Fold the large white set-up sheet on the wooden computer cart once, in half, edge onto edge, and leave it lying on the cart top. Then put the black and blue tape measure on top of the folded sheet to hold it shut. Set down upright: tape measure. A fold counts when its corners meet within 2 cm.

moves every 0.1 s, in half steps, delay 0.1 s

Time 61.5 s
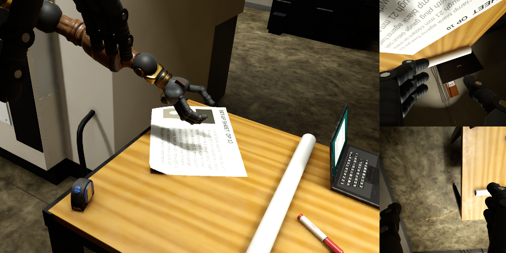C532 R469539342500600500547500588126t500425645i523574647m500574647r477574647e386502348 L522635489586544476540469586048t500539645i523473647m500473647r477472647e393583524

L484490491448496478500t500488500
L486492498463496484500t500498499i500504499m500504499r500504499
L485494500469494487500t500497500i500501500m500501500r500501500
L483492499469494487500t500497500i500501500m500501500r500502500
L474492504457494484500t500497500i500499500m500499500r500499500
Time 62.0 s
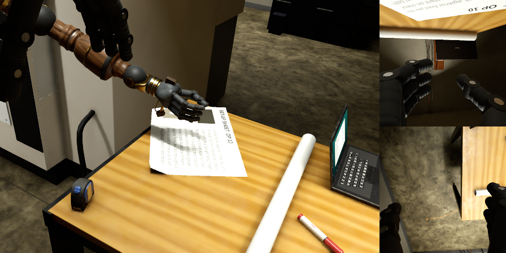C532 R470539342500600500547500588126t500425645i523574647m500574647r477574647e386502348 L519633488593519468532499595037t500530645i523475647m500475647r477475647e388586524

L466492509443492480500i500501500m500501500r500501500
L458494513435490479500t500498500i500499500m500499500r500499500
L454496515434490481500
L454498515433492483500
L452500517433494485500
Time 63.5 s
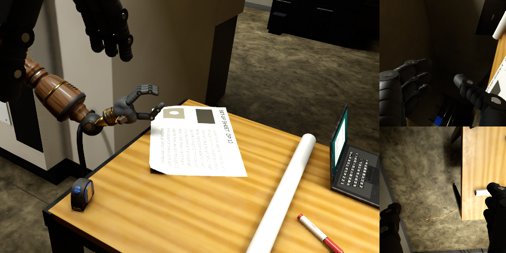C532 R470539342500600500547500588126t500425645i523574647m500574647r477574647e386502348 L482636503589458519545587480035t500527645i523475647m500474647r477474647e365608508

L460522518433504485500
L463524517433506483500
L464526518434506481500
L464528519434504481500
L465528520434504481500
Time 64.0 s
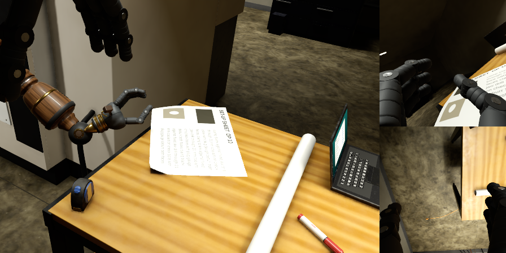C532 R470539342500600500547500588126t500425645i523574647m500574647r477574647e386502348 L472643509584463540555550432035t500527645i523475647m500474647r477474647e359611503

L468528519435504479500
L469530522435504479500
L469532522436502477500
L471534522436502477500
L475534524434502476500
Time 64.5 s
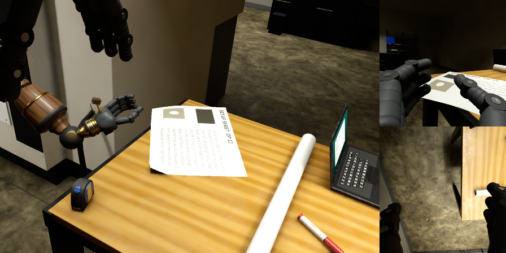C532 R469539342500600500547500588126t500425645i523574647m500574647r477574647e386502348 L463652515579476557556489418035t500527645i523475647m500474647r477474647e355611502

L478532526435500475500
L482532527437500474500
L488532529437500474500
L491532531437498474500
L498532532436498473500
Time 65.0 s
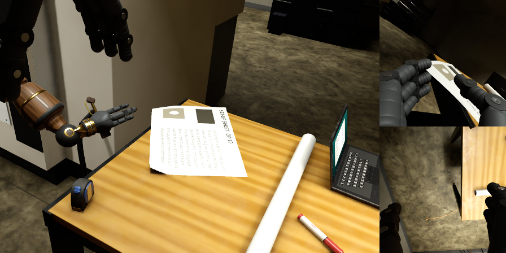C532 R469539342500600500547500588126t500425645i523574647m500574647r477574647e386502348 L459662523575495566545432442035t500527645i523475647m500474647r477474647e353610505

L504528532436498473500
L515524532438496472500
L521520533438496472500
L529516530436496471500
L534510527438496472500
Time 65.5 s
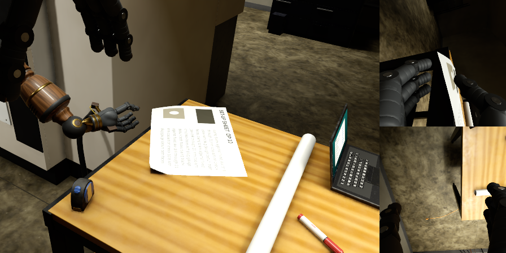C532 R469539342500600500547500588126t500425645i523574647m500574647r477574647e386502348 L463669531575514565522403495035t500527645i523474647m500474647r477474647e357605512

L533506520451496477500
L525502513466496483500
L513500505482498492500
L504498502
L499498502500500500500
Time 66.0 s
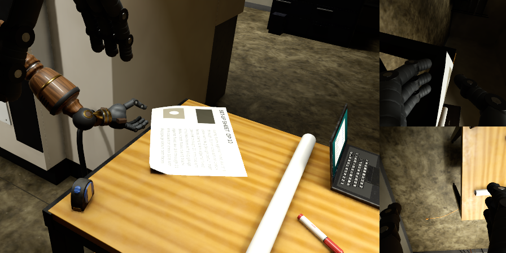C532 R470539342500600500547500588126t500425645i523574647m500574647r477574647e386502348 L469670534575522562509403523035t500527645i523474647m500474647r477474647e361603515

hold
L502500501t500499500r500501500
L511500505t500496499i500502500m500502500r500502500
L522498509t500499500
L528498510
L530500511t500497500i500503500m500503500r500504500
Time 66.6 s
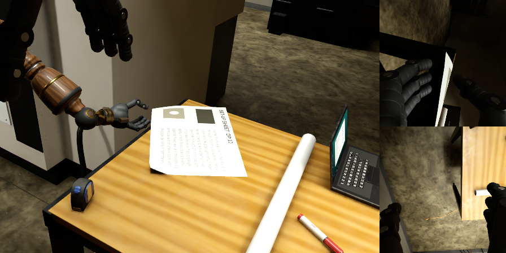C532 R469539342500600500547500588126t500425645i523574647m500574647r477574647e386502348 L472670536575521562509403522031t500525645i523476647m500476647r477476647e365603514

L530498511t500495500i500505500m500505500r500505500
L529498512i500505500m500505500r500505500
L524500510t500495500i500505500m500505500r500505500
L515500506498500499500t500495500i500505500m500505500r500505500
L507498503t500499500i500501500m500501500r500501500
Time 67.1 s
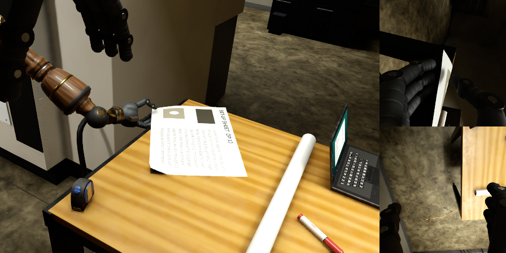C532 R470539342500600500547500588126t500425645i523574647m500574647r477574647e386502348 L480670539575521562509403522020t500520645i523482647m500482647r477482647e370604512

L502498501t500496499i500502499m500502499r500503499
Lt500499500i500501500m500501500r500501500
Lt500496499i500502500m500502500r500503499
Lt500499500r500502500
Lt500496500i500504500m500504500r500505500
Li500504500m500504500
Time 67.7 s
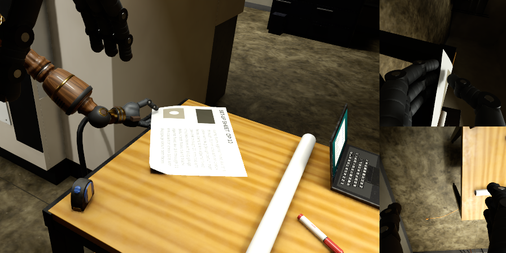C532 R470539342500600500547500588126t500425645i523574647m500574647r477574647e386502348 L480670539575522562509403523012t500515644i523486646m500486646r477487646e370604512

Li500504500m500504500r500504500
Lt500496500i500505500m500504500r500505500
Li500505500m500504500r500505500
Lt500496500i500505500m500505500r500505500
Lt500496500i500505500m500505500
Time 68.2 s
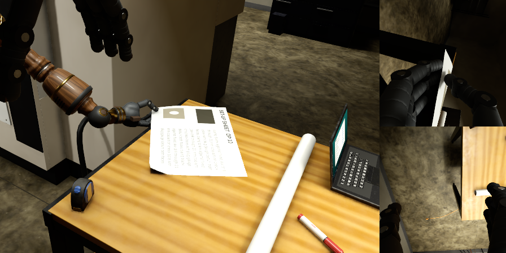C532 R469539342500600500547500588126t500425645i523574647m500574647r477574647e386502348 L480670539575522562509403523001t500511644i523492647m500492646r477494647e370604512

Li500505500m500505500r500505500
Lt500496500i500505500m500505500r500505500
Lt500495500i500505500m500506499
Lt500494500m500507499
Lt500496498i500501499m500505498r500502499
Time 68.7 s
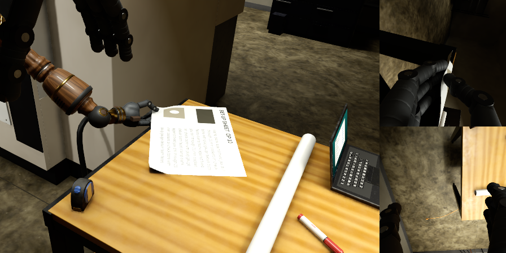C532 R469539342500600500547500588126t500425645i523574647m500574647r477574647e386502348 L480670539575522562509403523000t500510646i523499647m500493648r477499647e370604512

Lt500492496i500503499m500508497r500504499
L500498500502500501500t500488494i500505498m500510496r500505498
L500492500508500501500
L499486497517500501500
L500478496526500500500
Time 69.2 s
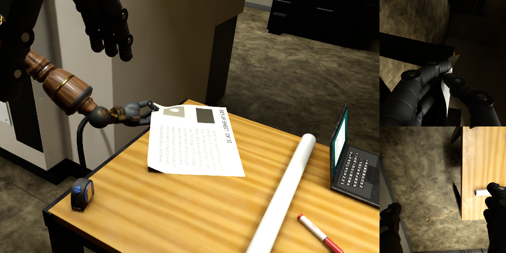C532 R469539342500600500547500588126t500425645i523574647m500574647r477574647e386502348 L480669539575518563509402517000t500510646i523504645m500493648r477503645e370604511

L500472496533500499500
L499470493538500498500
L499470493539500499500
L501470492539500501500
L499470491537500500500
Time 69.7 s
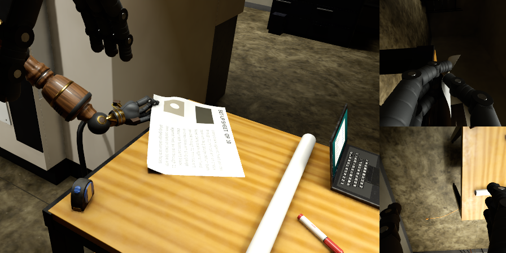C532 R469539342500600500547500588126t500425645i523574647m500574647r477574647e386502348 L481660537575496566510402482000t500510646i523504645m500493648r477503645e371608507

L499468491538500498500
L499468491538502498500
L499472491537502500500
L499472491539500501500
L500472489539500501500
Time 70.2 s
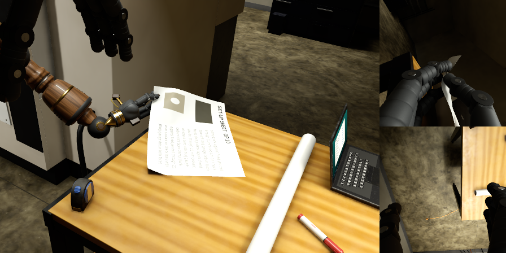C532 R469539342500600500547500588126t500425645i523574647m500574647r477574647e386502348 L481653535576476560510413453000t500510646i523504645m500493648r477503645e372609504

L501472487537502500500
L500472485538502498500
L501470481538502498500
L500470478537502500500
L500468478539504501500
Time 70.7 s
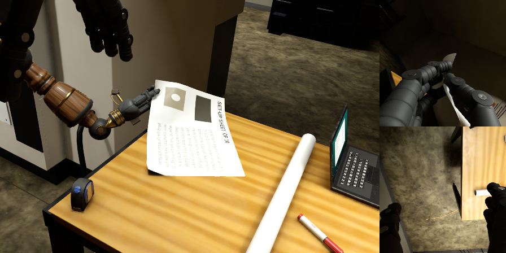C532 R470539342500600500547500588126t500425645i523574647m500574647r477574647e386502348 L481644529577455545509437423000t500510646i523504645m500493648r477503645e375610502

L501468477539504501500
L500468474537502500500
L501466472537502500500
L502464470539504501500
L501464466539504501500
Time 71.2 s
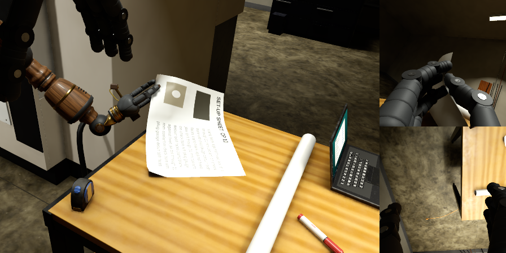C532 R470539342500600500547500588126t500425645i523574647m500574647r477574647e386502348 L482634522579444525508469405000t500508646i523504645m500493649r477504645e374608506

L502466464538502503500
L500472463536500502500
L501478461537500500500
L502482460539500501500
L502484460538500503500
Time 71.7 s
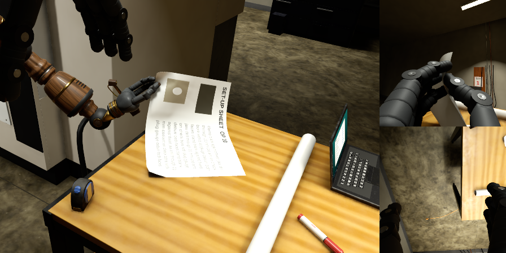C532 R469539342500600500547500588126t500425645i523574647m500574647r477574647e386502348 L482628512580440506508501400000t500508646i523504645m500493649r477504645e372605510

L502488460538500503500
L504494460538502503500
L503498462538502503500
L502502464538500503500
L500504463538500503500
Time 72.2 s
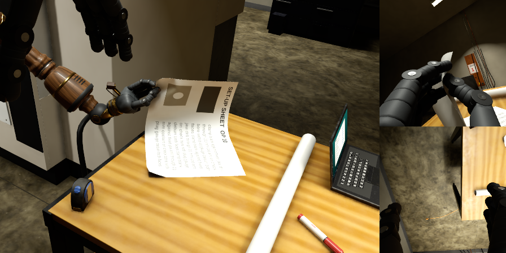C532 R469539342500600500547500588126t500425645i523574647m500574647r477574647e386502348 L483626500582445483507539408000t500508645i523504645m500493649r477504645e371602514

L502506464538502503500
L501506466538502503500
L501508466538500503500
L501512466538500503500
L502514464538500503500
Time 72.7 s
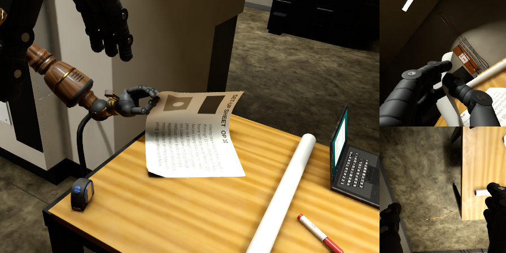C532 R469539342500600500547500588126t500425645i523574647m500574647r477574647e386502348 L484629489583457465506569428000t500508645i523504645m500493649r477504645e370599518

L502516464538500503500
L502520464538502503500
L501520466537502505500
L501518468535504508500
L501516468534506512500
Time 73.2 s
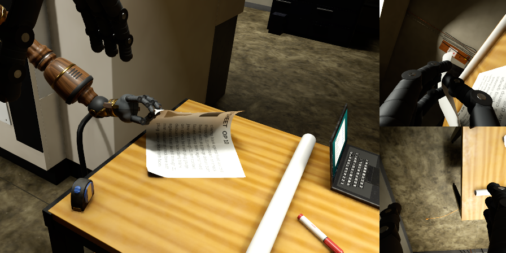C532 R470539342500600500547500588126t500425645i523574647m500574647r477574647e386502348 L485635479584475452501590456000t500508645i523504645m500492649r477504645e370596521

L502514470536504513500
L502514468536504513500
L501516468533504514500
L500512474527504514500
L501510481519502510500
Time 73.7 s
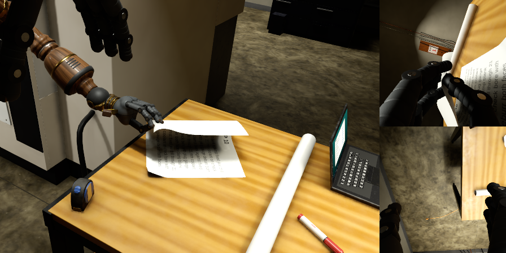C532 R469539342500600500547500588126t500425645i523574647m500574647r477574647e386502348 L485639471584500446490598484000t500507645i523504645m500492649r477504645e370591526

L502504490511502505500
hold
L498500499500500500500
hold
L500498500
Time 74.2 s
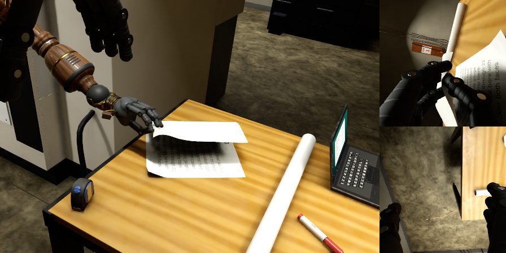C532 R470539342500600500547500588126t500425645i523574647m500574647r477574647e386502348 L485641469583506445486599490000t500507645i523504645m500492649r477504645e371589527

hold
hold
hold
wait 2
L498504488507502503500
L498508473515504506500
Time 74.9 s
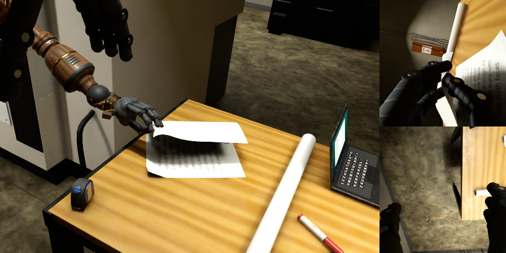C532 R469539342500600500547500588126t500425645i523574647m500574647r477574647e386502348 L486641469583507445486599491000t500507645i523504645m500492649r477504645e371588527

L500512459518504508500
L502518449522502509500
L502520444522500509500
L500520444521500511500
L500520444519500512500
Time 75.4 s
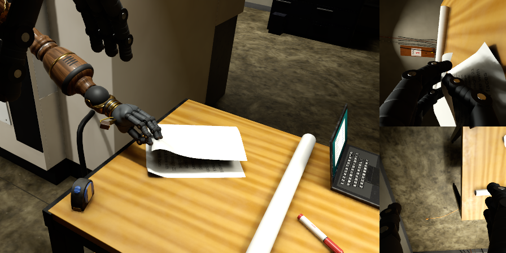C532 R470539342500600500547500588126t500425645i523574647m500574647r477574647e386502348 L486646457581523446478597510000t500507645i523504645m500492649r477504645e371594522

L502520444517500511500
L504520445516498513500
L504522445515498515500
L503524447515498515500
L505526448516498518500
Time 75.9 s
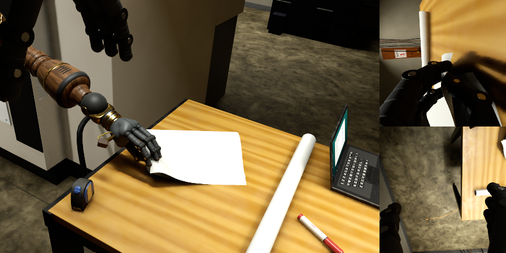C532 R469539342500600500547500588126t500425645i523574647m500574647r477574647e386502348 L487652443578539452468592523000t500507645i523504645m500492649r477504645e370604512

L506528450516498520500
L505528452516500520500
L503524462513500516500
L504516476508500512500
L501508487504502506500
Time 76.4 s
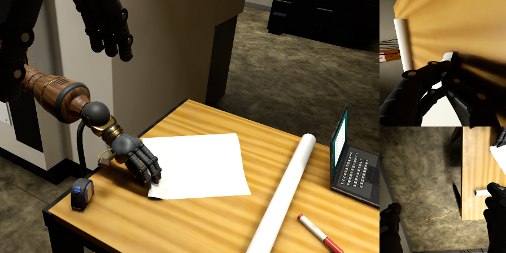C532 R470539342500600500547500588126t500425645i523574647m500574647r477574647e386502348 L488660430571557460454582534000t500507645i523504645m500492649r477504645e372614495

hold
L499500502500500500500
hold
L500498500
hold
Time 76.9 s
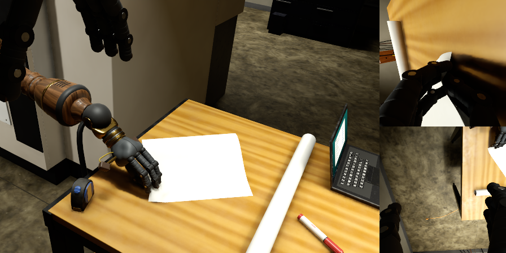C532 R469539342500600500547500588126t500425645i523574647m500574647r477574647e386502348 L488661429569560460452580536000t500507645i523504645m500492649r477504645e373615493

hold
hold
hold
L500502494t500491496
L500506485t500496498i500494501m500505497r500495501
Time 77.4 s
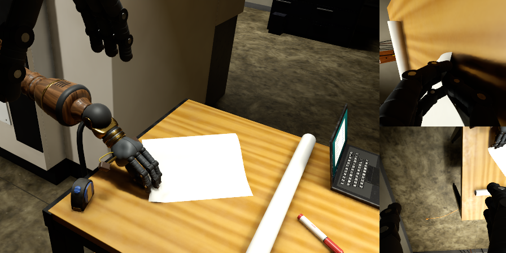C532 R469539342500600500547500588126t500425645i523574647m500574647r477574647e386502348 L488661428569560460452580536000t500507645i523504645m500492649r477504645e373615492

L493502471t500505499i500486502m500497498r500486502
L485498459t500510500i500481502m500493498r500484501
L474494454t500511500m500492498r500485501
L461490458
L457482478t500504500m500497500
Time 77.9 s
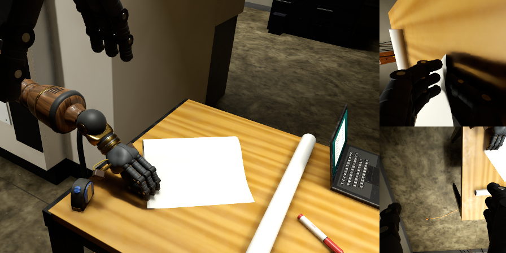C532 R470539342500600500547500588126t500425645i523574647m500574647r477574647e386502348 L484661419569560460452580536012t500515645i523487647m500486647r477487646e368619483

L463474495
L479482504
hold
L500500500
hold
